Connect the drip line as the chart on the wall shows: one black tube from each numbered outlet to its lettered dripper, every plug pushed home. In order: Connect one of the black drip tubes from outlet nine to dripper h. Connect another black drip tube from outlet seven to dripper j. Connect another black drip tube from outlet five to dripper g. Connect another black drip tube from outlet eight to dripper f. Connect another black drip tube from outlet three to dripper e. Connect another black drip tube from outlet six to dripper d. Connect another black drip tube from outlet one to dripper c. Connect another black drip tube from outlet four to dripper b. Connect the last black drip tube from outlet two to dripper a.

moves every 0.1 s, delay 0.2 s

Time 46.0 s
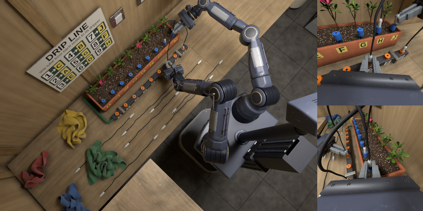C578 R521795430426550454447500585011e622761403 L513811387469550581594501535010e567717312

R500506499 L499507499
R500508499 L499508499
R500509499 L499509498
R500509499
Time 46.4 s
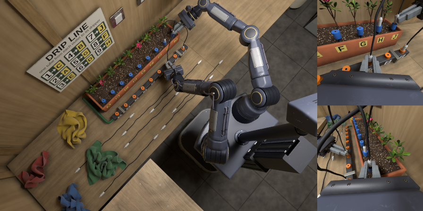C578 R521796430426549454447499585011e622762403 L513812387469549581594501535010e567718313

L500506499
hold
hold
R500506499
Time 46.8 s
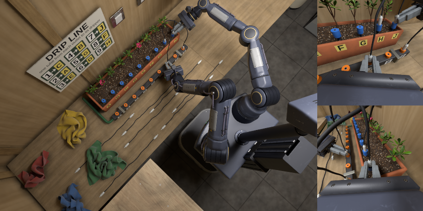C578 R521797430425548454447499585011e622763403 L513813387469549582594500535010e567719314

R500505499 L500505499
R500504499 L500504499
R500502499 L500502498
R500500499 L500501498
R500499499 L500499498
R500498499 L500498498
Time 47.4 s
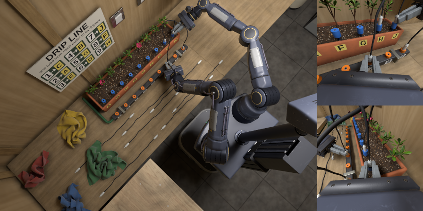C578 R521797430426549454447500585011e622763403 L513813387469549581594501535010e567719314

L499497498
hold
hold
hold
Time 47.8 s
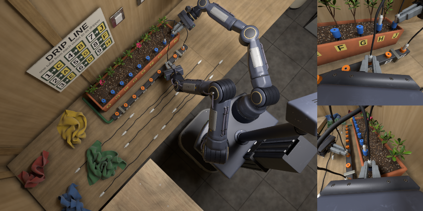C578 R521797430426550454447500585011e622763403 L513813387469551581594501535010e566718313

hold
L500498498
hold
R500499499500501500515 L499499498501499500514
R500499499500501500508 L499499498501500500508
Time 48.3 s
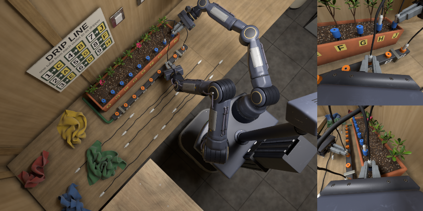C578 R521797430427550454447500585011e622762403 L513813387469551581594501535010e566718313

L499499498500500500500
L500499499
hold
hold
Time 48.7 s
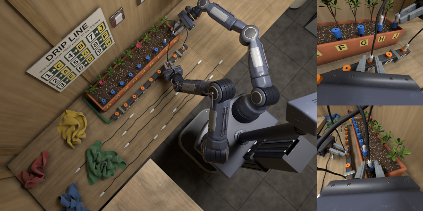C578 R521797430426550455448500585026e622762403 L512813387469550581594500535018e566718313

hold
hold
R507497503 L503497492
R515494508 L505494485
R524490511501500499500 L507490479499501500500
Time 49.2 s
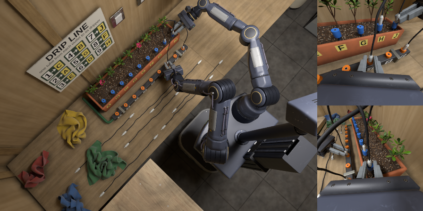C578 R521797430426550455448500585019e622762403 L513813387469550581594500535018e566718313

R527489510502499498500 L507490475497501501500e505485486
R528491505504499495500e516490501 L504490474494503502500
R526492500506499493500 L501492476491505502500
R524494495508498491500 L497493479488507502500
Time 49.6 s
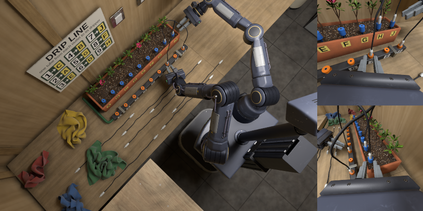C578 R531794435427552455447500585019e627760404 L516809378470553580594502534018e568713309

R522496492509498489500 L495493480486508502500
R522497492509498489500 L494492480485508502500
R521496492509498489500 L494492481485507502500
R518496493507498491500 L496494484488506502500
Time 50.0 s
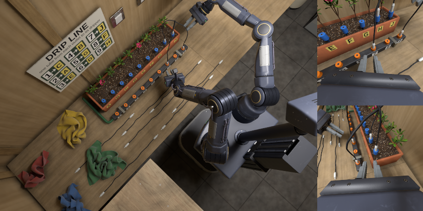C578 R541792433436566461445497584019e635751403 L514807369476565572597511523018e561705298

R514496494506499492500 L497496487490505502500
R513497495505499493500 L498497488491505502500
R513497495505499493500 L496494488492505502500
R515497494506499493500 L495492487491505503500
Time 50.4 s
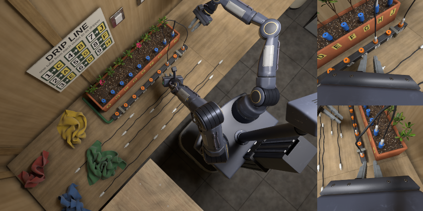C578 R548791431446578467443496582019e639742400 L513805364479576562598517513018e546699283

R517497494507498492500 L495492486490506502500
R520496493508498490500 L497493484488507502500
R521496492509498489500 L497493481486508502500
R521495492509498489500 L497492481485508503500
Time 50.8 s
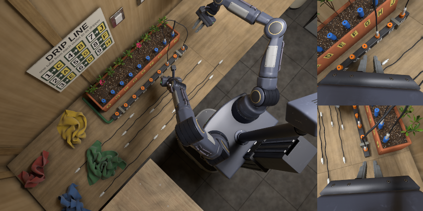C578 R555790429456586473441495581019e642735397 L510802358480583552598521502018e528702268

R521496492509498489500 L495493481485508503500
R518498491509498489500 L494495480485508502500
R514502488509499489500 L493499479486508502500
R508508484509498489500 L491503478486508503500
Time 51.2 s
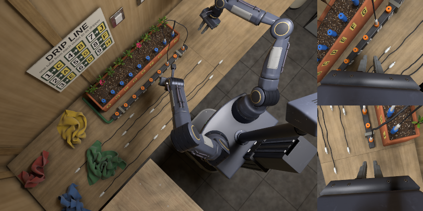C578 R563789426471594484438494578019e644726391 L508799351482592535596524486018e524704263

R504512480509498489500 L490507478486508503500
R501514478509498489500e489492494 L489510477485508503500
R501514478509499489500 L489510476485507503500
R500515479509499489500 L489511477485507503500
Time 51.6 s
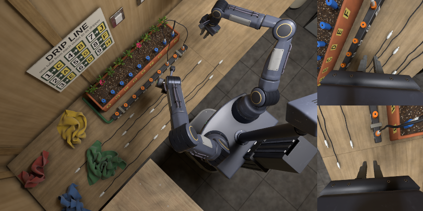C578 R566793420486599496436494576019e643719386 L504801342482597518593523470018e522705263

R500516479509498489500 L489511477486508503500e492507507
R499516479509498489500 L489511477486508503500
R499516479509498489500 L489510477486507503500
R499516478508498489500 L489511478486507503500
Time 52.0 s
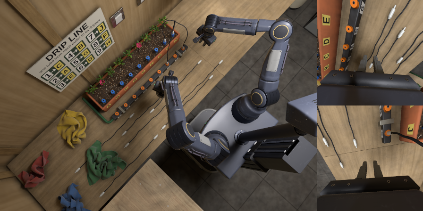C578 R566800411502600509433495574019e637716384 L499806332478598500587519455018e520707265

R500517478509498488500 L489512477485508503500
R500516479509499489500 L489511477486508503500
R501516479509499489500 L489511477486508503500
R502515479508498490500 L489510478486507503500
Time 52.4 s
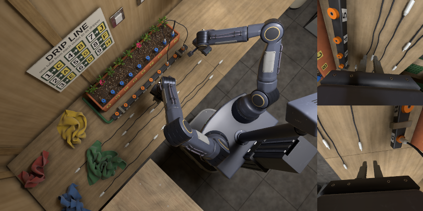C578 R565807402518596522430497572019e627716382 L494810323474595482581512443018e518709269

R502514481508498490500 L490509480487507503500
R501511485506499492500 L492506484490506503500
R501508489505499494500 L494505488492504502500
R501504494 L497502493
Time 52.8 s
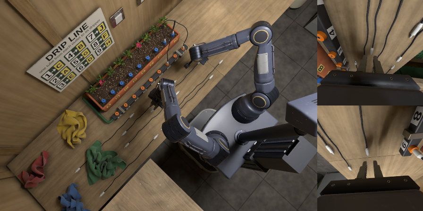C578 R566813395531589533428499570019e615718380 L490815315467589468574503433018e516712273

hold
L501499499
hold
hold
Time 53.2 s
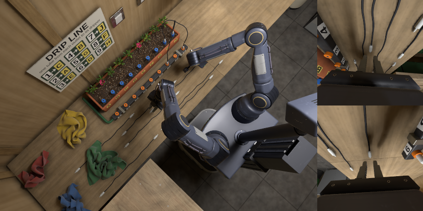C578 R566815393534587536428499569019e610720380 L488816312465587464572500431018e516713274

hold
hold
L501500500
R501500500
L501500500
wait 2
R501502499 L501502500
R500506499 L501505500499501500500
R500511500e495510506 L501509500
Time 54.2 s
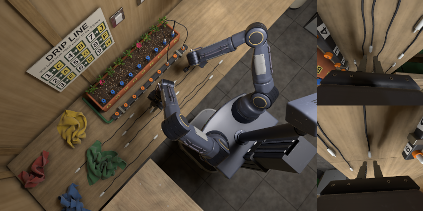C578 R566815393534587536428499569019e610720380 L489816312465587464572500431018e516713275

R501515500 L501512500
R501517500 L501515500
R501516500500500499500 L501515499
R500513500 L500512499
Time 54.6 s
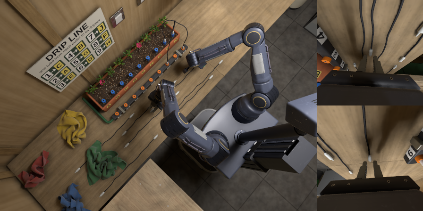C578 R566821393534587536428500569019e609722381 L489821313465586463572500430018e515715277

R501509500 L501508499
R501504499 L501504500
R501501499
hold
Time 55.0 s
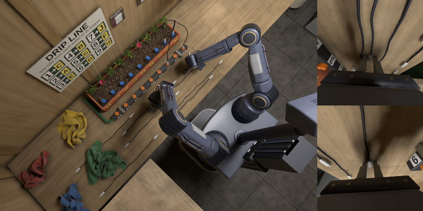C578 R566826393535586536428500569019e606726383 L489825313465586463572500431018e514718280

R501500499500500500481 L501499499500500500481
hold
hold
hold
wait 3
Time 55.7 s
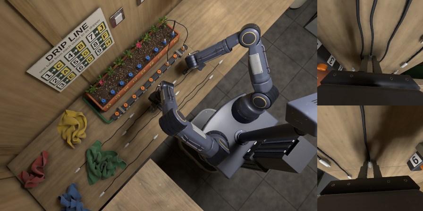C578 R566826393535586536428500569012e606726383 L489825313465586463572500430011e513718280

hold
R500493499500501501500 L502492502501500500500
R500485498500502502500 L503484505502500499500
R500475496499502504500 L505475508503499498500
R499471495499503505500 L506470511504499498500
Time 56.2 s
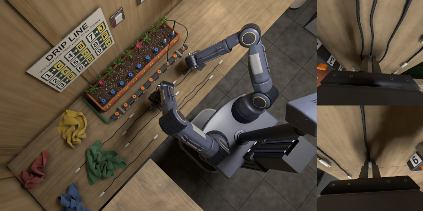C578 R566825393535587536428500570011e606725382 L489825313465586464572500431010e514717279

R498471495499504507500 L506469515505499497500
R497476495499506508500 L505473516507498496500
R496483495499507510500 L501479516508497495500e499497488
R495488495499508511500 L500482518510497495500
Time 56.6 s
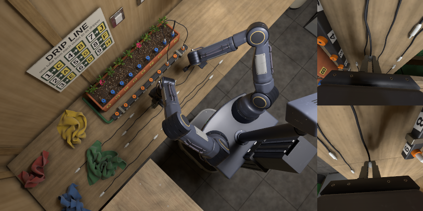C578 R565814391530589534432495573011e613718380 L491813318468589468573502431010e517712275

R495490496499508512500 L499485518510497495500
R495490496499508512500 L499485518510497495500
R496490495498507512500 L499486518510497494500
R495490495498507513500 L499485518511497494500
